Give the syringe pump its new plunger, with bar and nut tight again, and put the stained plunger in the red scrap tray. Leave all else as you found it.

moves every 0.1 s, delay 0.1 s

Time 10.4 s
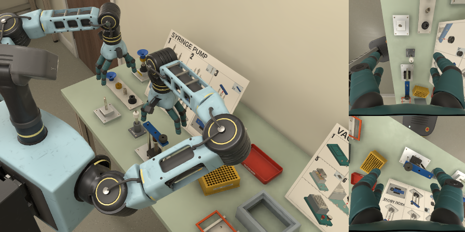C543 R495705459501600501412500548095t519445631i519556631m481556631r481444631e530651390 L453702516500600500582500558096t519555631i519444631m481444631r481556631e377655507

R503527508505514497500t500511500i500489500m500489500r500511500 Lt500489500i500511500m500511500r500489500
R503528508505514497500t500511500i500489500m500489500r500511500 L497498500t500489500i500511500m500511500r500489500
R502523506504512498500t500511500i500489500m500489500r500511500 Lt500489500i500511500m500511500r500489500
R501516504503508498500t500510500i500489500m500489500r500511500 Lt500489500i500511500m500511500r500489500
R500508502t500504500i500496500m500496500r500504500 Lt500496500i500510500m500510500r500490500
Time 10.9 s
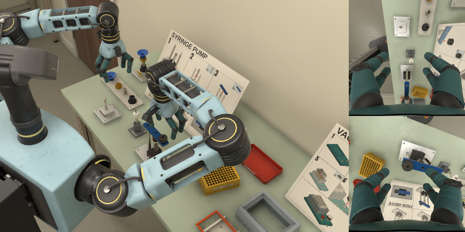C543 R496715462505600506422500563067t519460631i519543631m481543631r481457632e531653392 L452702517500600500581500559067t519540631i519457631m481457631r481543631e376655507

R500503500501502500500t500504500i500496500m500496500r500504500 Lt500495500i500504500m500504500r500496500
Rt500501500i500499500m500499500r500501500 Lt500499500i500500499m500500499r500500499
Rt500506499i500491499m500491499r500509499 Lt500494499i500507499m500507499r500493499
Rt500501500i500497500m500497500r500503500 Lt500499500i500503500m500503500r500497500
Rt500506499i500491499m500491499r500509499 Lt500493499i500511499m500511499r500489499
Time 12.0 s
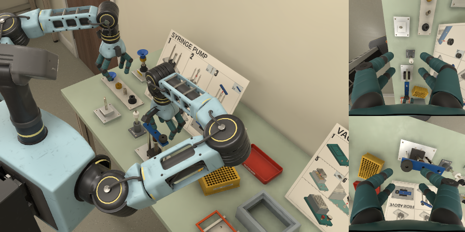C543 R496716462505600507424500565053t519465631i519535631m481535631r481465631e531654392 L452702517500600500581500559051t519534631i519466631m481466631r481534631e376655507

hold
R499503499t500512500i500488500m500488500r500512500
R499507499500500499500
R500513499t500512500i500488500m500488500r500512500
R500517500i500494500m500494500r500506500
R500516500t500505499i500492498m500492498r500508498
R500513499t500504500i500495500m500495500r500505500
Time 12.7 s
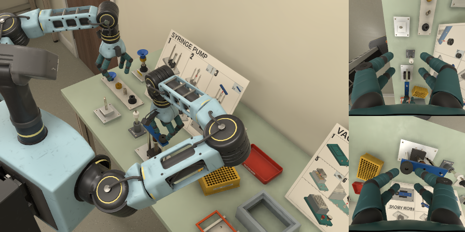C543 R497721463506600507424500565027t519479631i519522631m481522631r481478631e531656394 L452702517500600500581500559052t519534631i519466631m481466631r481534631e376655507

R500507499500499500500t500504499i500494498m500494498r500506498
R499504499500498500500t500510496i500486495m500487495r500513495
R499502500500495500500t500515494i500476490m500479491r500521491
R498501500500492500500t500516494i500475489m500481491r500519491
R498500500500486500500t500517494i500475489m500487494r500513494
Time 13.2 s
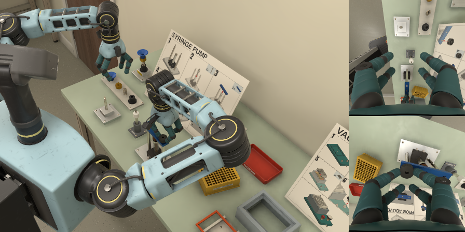C543 R497723463506600507422500562021t519481630i519518630m481506626r481494626e532657394 L452702517500600500581500559052t519534631i519466631m481466631r481534631e376655507

R496500501500478500500
R494500501500463500500e501502500
R492500501500449500500
R490500500500437500500
R489500499500431500500
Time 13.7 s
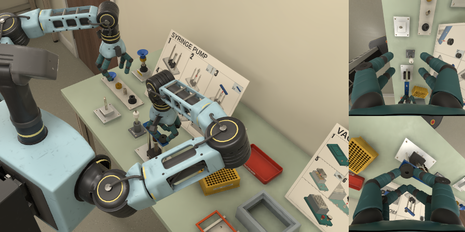C543 R495723464502600508402500518020t519482630i519518630m481506626r481494626e532658394 L452702517500600500581500559052t519534631i519466631m481466631r481534631e376655507

R489501496500428500500
R490500494500427500500e502508501
R491500492500427500500e502507500
R492500491500427500500e502507500
R495501489500427500500e502510501
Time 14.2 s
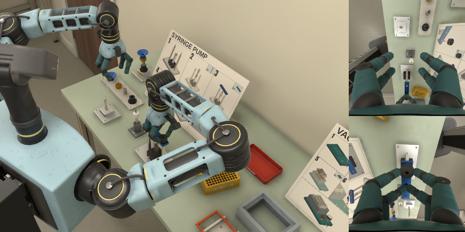C543 R490723462494600505437500422020t519482630i519518630m481506626r481494626e533662394 L452702517500600500581500559052t519534631i519466631m481466631r481534631e376655507

R497500488499427500500e502508501
R499500488499427500500e501507502
R501500488499427500500e501506502
R504500489500427500500e501506501
R506500490499427500500
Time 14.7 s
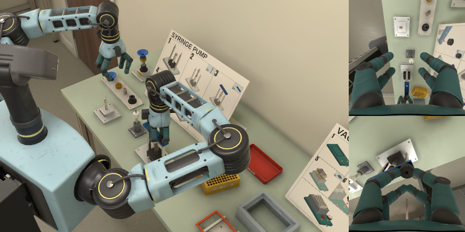C543 R489723457493600497540500408020t519482630i519519630m481506626r481494626e534665394 L452702517500600500581500559052t519534631i519466631m481466631r481534631e376655507

R508500492499427500500
R509500494499427500500
R510501496499427500500
R510500498499427500500e500501501
R510500501499428500500
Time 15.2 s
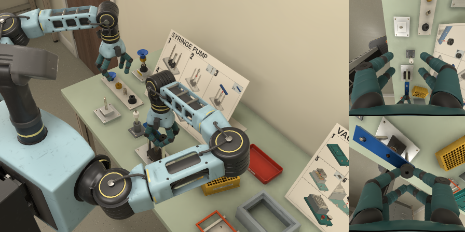C543 R493723455500600492600499493020t519482630i519519630m481506626r481494626e534667395 L452702517500600500581500559052t519534631i519466631m481466631r481534631e376655507

R510500503499428500500
R508500505500427500500
R507500507500427500500
R505500509500427500500e500502501
R503500510499427499500e500502502
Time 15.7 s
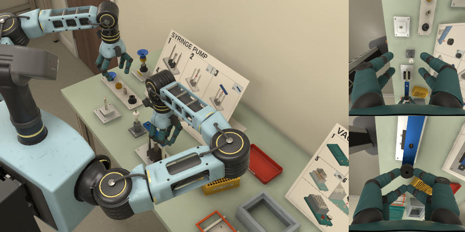C543 R498723457508600496553500585020t519482630i519519630m481506626r481494626e534669395 L452702517500600500581500559052t519534631i519466631m481466631r481534631e376655507

R500500510499427499500e500502502
R498500510500431499500e500503501 L499500499
R498501507500451500500e500501500
R498500503500474500500e500500500
hold
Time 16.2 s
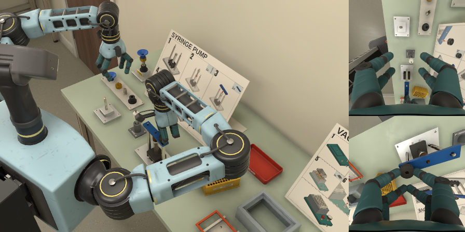C543 R498723461509600503462500593020t519482630i519519630m481506626r481494626e534669395 L452702517500600500581500559052t519534631i519466631m481466631r481534631e376655507

hold
hold
R500501498500506500500t500512496i500480492m500492496r500508496
R500501497500515500500t500504499i500493498m500497499r500503499
R500501494500534500500t500499500i500501500m500501500r500499500
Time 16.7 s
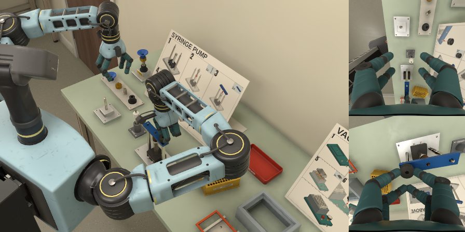C543 R498723461509600503462500592021t519482630i519519630m481506626r481494626e534669395 L452702517500600500581500559052t519534631i519466631m481466631r481534631e376655507

R500501492501552500500t500497500i500503500m500503500r500497500
R499501490501566500500t500495500i500505500m500505500r500495500
R497501489501572500500t500494500i500506500m500512502r500488502
R495500489500574500500t500495500i500504500m500513503r500487503e499496501
R493500490500574501500t500499500i500501500m500512503r500488503e499495500
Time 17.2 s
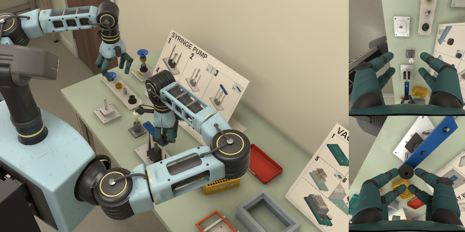C543 R498724457508600497543500591033t519475631i519525631m481514628r481486628e534669395 L452702517500600500581500559052t519534631i519466631m481466631r481534631e376655507

R492499492500574500500m500508503r500492503
R490499494500574500500m500505502r500495502
R489500496500574500500
R489500499500574500500e500497500
R489500501500574500500m500501500r500499500e499496501
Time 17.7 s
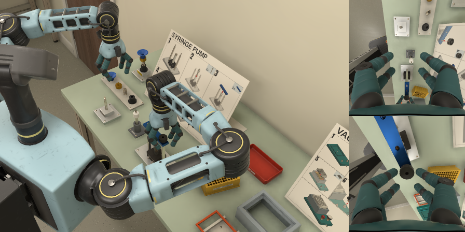C543 R494724455501600492599500514034t519475631i519525631m481524631r481476631e534668395 L452702517500600500581500559052t519534631i519466631m481466631r481534631e376655507

R489499503500574500500e499494500
R490499505501574500500e500496498
R492499507501574500500e499495499
R494500508500574500500e499495500
R496499509500573501500e499495500
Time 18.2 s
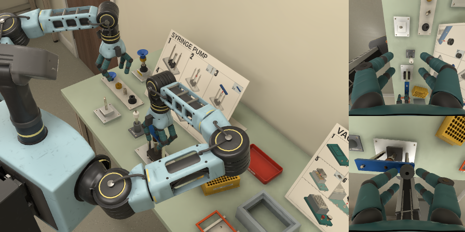C543 R490724457493600495556500417034t519475631i519525631m481525631r481475631e534666394 L452702517500600500581500559052t519534631i519466631m481466631r481534631e376655507

R499499510500573501500e498494501
R501499510500574500500
R504500509500574500500
R505500508500574500500
R507500506501574500500
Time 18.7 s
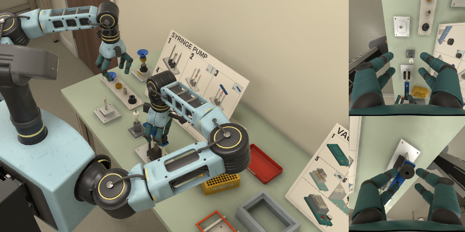C543 R490724462492600504452500412034t519475631i519525631m481525631r481475631e533663394 L452702517500600500581500559052t519534631i519466631m481466631r481534631e376655507

R509499505500574500500e497489500
R510499502500574500500
R510499500500574500500
R510499498500574500500
R509499496500570500500
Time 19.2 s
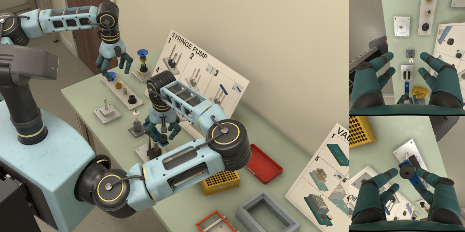C543 R494724464500600509400500504034t519475631i519525631m481525631r481475631e532659393 L452702517500600500581500559052t519534631i519466631m481466631r481534631e376655507

R506499496500549500500
R502500497500526500500
hold
hold
hold
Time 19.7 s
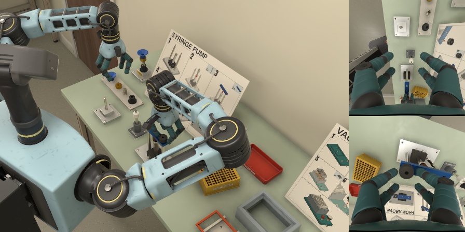C543 R497724463505600507424500564034t519475631i519525631m481525631r481475631e532657394 L452702517500600500581500559052t519534631i519466631m481466631r481534631e376655507

R500499499500498499500t500504500i500496500m500495500r500505500
R500499499500497499500
R499499500500495499500t500504500i500496500
R498499500500492500500t500504500i500496500m500495500r500505500
R497499500500486500500t500504500i500496500
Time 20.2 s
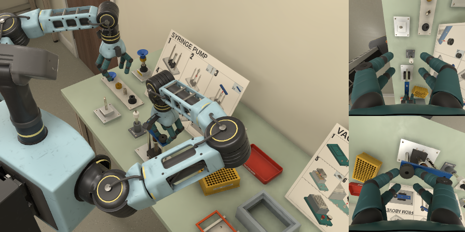C543 R497724463506600507421500561026t519479631i519521631m481520631r481480631e532657394 L452702517500600500581500559052t519534631i519466631m481466631r481534631e376655507

R497499500500478500500t500499500i500496500e500500500
R494499501500463500500t500503499i500495498m500495498r500505498
R492499501500449500500t500510497i500485495m500486495r500514495
R490499500500438500500t500516494i500476490m500478490r500522490
R489499498500431500500t500516493i500476489m500481490r500519490
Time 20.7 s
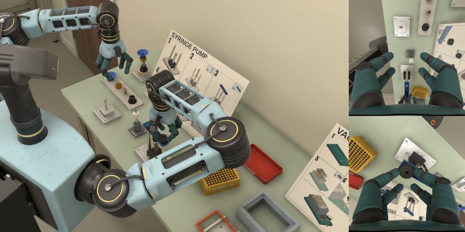C543 R495723464503600508403501526023t519480631i519519631m481513629r481487629e532658394 L452702517500600500581500559052t519534631i519466631m481466631r481534631e376655507

R489499496500428500500t500518493i500474488m500486493r500514493e502508501
R490499494500427500500t500517494e502508501
R491499492500427500500e501507502
R493499490500427500500e502508501
R496499489500427500500t500516494i500475489m500488494r500512494e501507502
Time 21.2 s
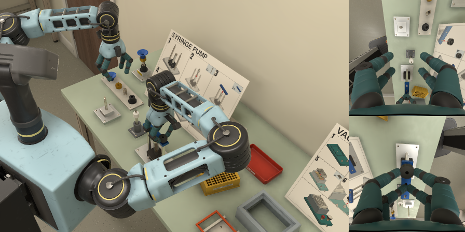C543 R490723462493600506438500422021t519482630i519519631m481506627r481495627e533662394 L452702517500600500581500559052t519534631i519466631m481466631r481534631e376655507

R498499488500427500500t500515495i500476490m500490495r500510495
R500499488500427499500t500514495i500477490
R502499488500427499500i500478491m500491496r500509496
R505499489500427499500t500513495i500479491m500492496r500508496
R507499491499427500500t500513496i500479492e500503502
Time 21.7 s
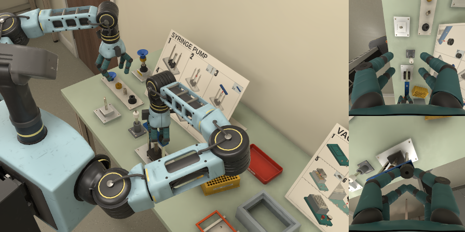C543 R489723457493600497541500409021t519482630i519519631m481506627r481494627e534666394 L452702517500600500581500559052t519534631i519466631m481466631r481534631e376655507

R508499492499427500500i500480492m500493496r500507496
R510499494499427500500
R510499497500427500500t500512496m500493497r500507497
R511499499500427500500i500481493m500494497r500506497
R511499501500427499500t500511496i500482493m500495498r500505498e500501501
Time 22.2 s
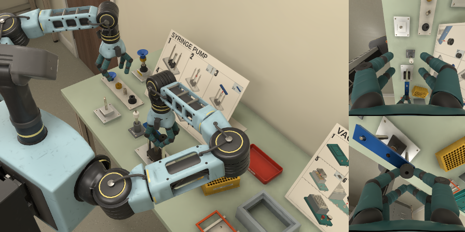C543 R493723455499600491600500494021t519481631i519519631m481506627r481494627e534668394 L452702517500600500581500559052t519534631i519466631m481466631r481534631e376655507

R510499504500427499500i500483494e500500501
R508499506500427499500e499501503
R507499508500427500500e500503501
R505499509500427500500e500503501
R503499510500427500500e500503501
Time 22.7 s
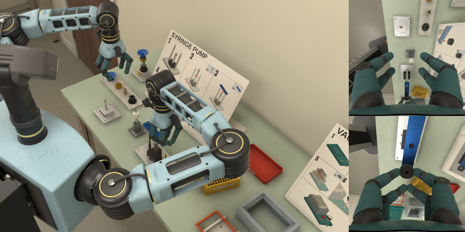C543 R498723457508600496551500586021t519481631i519519631m481506627r481494627e534668394 L452702517500600500581500559052t519534631i519466631m481466631r481534631e376655507

R500499510500427499500e500503501
R498499510500431499500e500502501
R497499507500451500500
R498499503500474500500
hold
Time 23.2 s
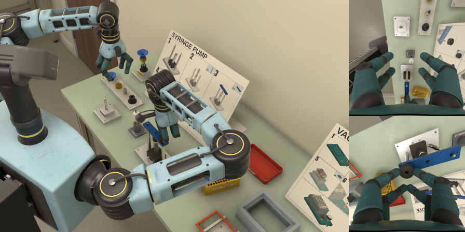C543 R498723461508600504460500592021t519481631i519519631m481506627r481494627e534669395 L452702517500600500581500559052t519534631i519466631m481466631r481534631e376655507

hold
hold
R499499498500506500500t500509497i500487495m500496498r500504498
R500499497500515500500t500503499i500495498m500499499r500501499
R500499494500533500500t500499500i500501500m500501500r500499500
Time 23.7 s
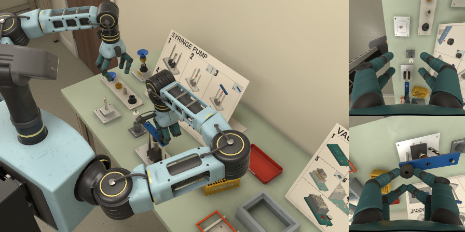C543 R498723461509600504460500592022t519481631i519519631m481506627r481494627e534669395 L452702517500600500581500559052t519534631i519466631m481466631r481534631e376655507

R500500491500552501500t500497500i500503500m500503500r500497500
R499500489500565501500t500495500i500505500m500505500r500495500
R497500489500572500500t500493500i500507500m500513502r500487502e499498502
R495499489500574500500t500496500i500504500m500514503r500486503e499495501
R493499490500574500500t500499500i500501500m500512503r500488503e499496501
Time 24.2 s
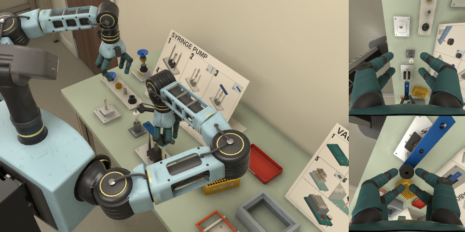C543 R498723457508600496541500591034t519474631i519525631m481515628r481485628e534669395 L452702517500600500581500559052t519534631i519466631m481466631r481534631e376655507

R491500492500574500500t500501500e499496501
R490500494500574500500m500504501r500496501
R489499496500574500500
R489499498500574500500
R489499501500574500500e499497501
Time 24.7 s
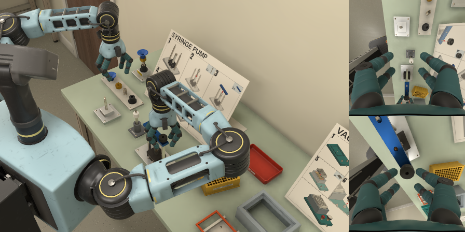C543 R493723455499600491600500494034t519474631i519525631m481524631r481476631e534667395 L452702517500600500581500559052t519534631i519466631m481466631r481534631e376655507

R489500503500575500500e499495500
R491500505500575500500e499493499
R492499507500574500500
R494499508500574500500
R496499509500574500500
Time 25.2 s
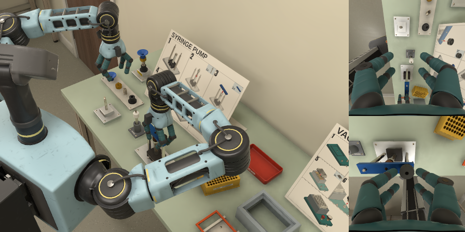C543 R490723458492600496539500408034t519474631i519525631m481524631r481476631e534665394 L452702517500600500581500559052t519534631i519466631m481466631r481534631e376655507

R498500510500574500500
R501500510500574500500e498492500
R503500509500574500500e498490499
R505499508501574500500
R507499506500574500500
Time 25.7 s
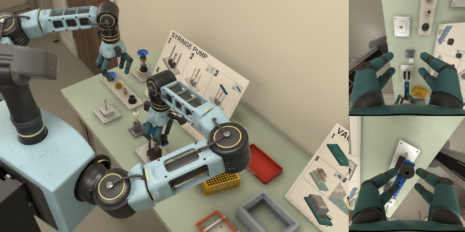C543 R490723462493600505435500424034t519474631i519525631m481524631r481476631e533662394 L452702517500600500581500559052t519534631i519466631m481466631r481534631e376655507

R509499504500575500500
R510499503500575500500
R510499501500574499500e496489502
R510500498500574499500e496488501
R509499496500570499500e496489501
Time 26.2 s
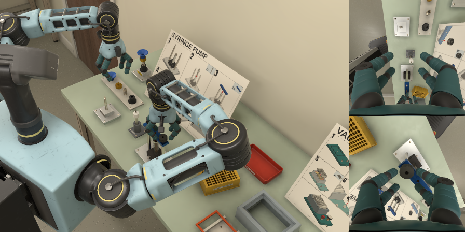C543 R495723464502600508403500525034t519474631i519525631m481524631r481476631e532658394 L452702517500600500581500559052t519534631i519466631m481466631r481534631e376655507

R506499496500550500500e497493501
hold
R501500498500508500500
hold
R499500499
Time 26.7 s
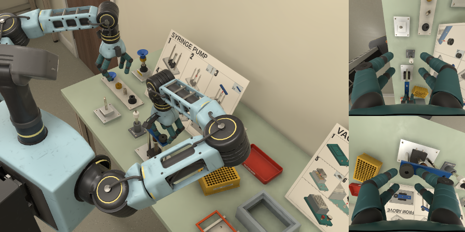C543 R497723463506600506423500564034t519474631i519525631m481524631r481476631e531656394 L452702517500600500581500559052t519534631i519466631m481466631r481534631e376655507

Rt500504500i500495500m500496500r500504500
R499499499501499500500
R499499499501498500500t500504500i500495500m500496500r500505500
R499499499501495500500t500504500i500495500m500496500r500504500
R498500500500492500500t500504500i500496500m500496500r500504500
R497500500500486500500t500501500i500499500m500499500r500501500
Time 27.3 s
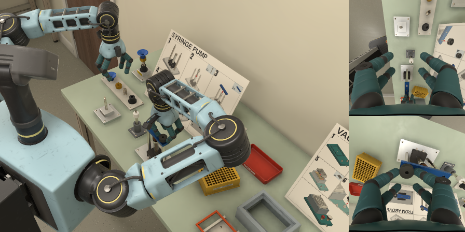C543 R496723463505600507421500561024t519479631i519520631m481520631r481481631e531656393 L452702517500600500581500559052t519534631i519466631m481466631r481534631e376655507

R496500501500478500500t500506498i500489496m500491497r500509497
R494499501500463500500t500512496i500480492m500483493r500518493
R492499501500449500500t500517493i500474487m500477489r500523489
R490499500500437500500i500475489m500484492r500516492
R489499499500431500500t500518493i500473488m500488494r500512494e502506501
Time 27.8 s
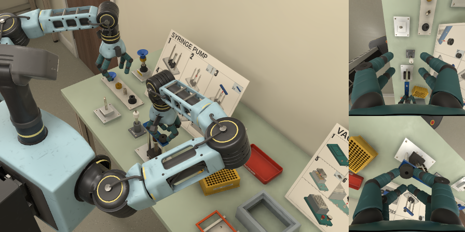C543 R494723464501600509401500517021t519481630i519518631m481506626r481495626e532659393 L452702517500600500581500559052t519534631i519466631m481466631r481534631e376656507

R489499496500428500500
R490499494501428499500
R491499492500427500500
R493499491500427500500
R495499490500427500500t500516494i500474488m500489495r500511495
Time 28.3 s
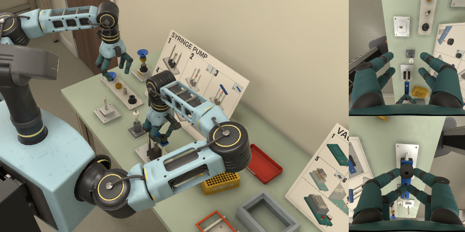C543 R490723462493600506438500422020t519481630i519518631m481506626r481495626e533663394 L452702517500600500581500559052t519534631i519466631m481466631r481534631e376655507

R497499489500427500500e501506502
R499499488500427500500i500475489m500490495r500510495e500505503
R501499489500427499500t500515495m500491496e500504503
R504499490500427500500t500514495i500476490r500508496e500505503
R506499491500427500500i500477490m500492496e500505503
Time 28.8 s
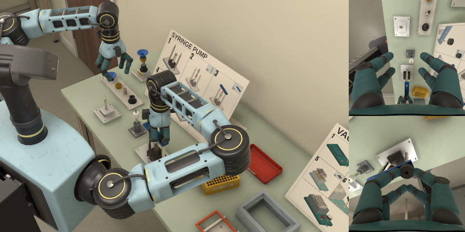C543 R490723457492600496541500409021t519481630i519518631m481506627r481495627e534665394 L452702517500600500581500559052t519534631i519466631m481466631r481534631e376655507

R507499492500427500500t500513496i500478491r500507497e501505501
R508499494500427500500m500493497r500506497e501505501
R509500497500427500500i500479492m500494497e500503502
R510499499500427500500t500512496i500480492r500506497
R510499501500427499500m500495498r500505498
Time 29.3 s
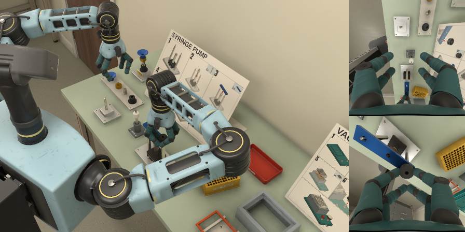C543 R493723455499600491600500494021t519481631i519519631m481506627r481494627e534667394 L452702517500600500581500559052t519534631i519466631m481466631r481534631e376655507

R509499503500427499500t500511496i500482493m500496498r500504498
R508500505500427500500t500510497m500497499r500503499
R506499507500427500500i501483494e501502499
R505499509500427500500m500497499r500502499e500500500
R502499510500427499500t499509497
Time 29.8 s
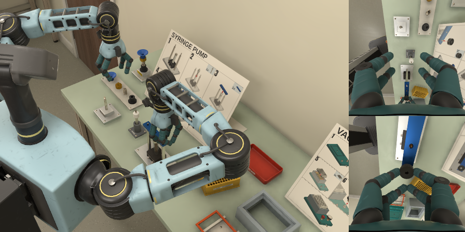C543 R498723457507600496552500585021t519481631i519519631m481507627r481494628e534668394 L452702517500600500581500559052t519534631i519466631m481466631r481534631e376655507

R500499510500427499500i501484494m500498499r500502499
R498500509500431500500i501485495m500499499r500501499
R498500506500451500500t500509497i501485495
Ri501484494m500498499r500502499
Rt500510497i501483494m500497499r500503499
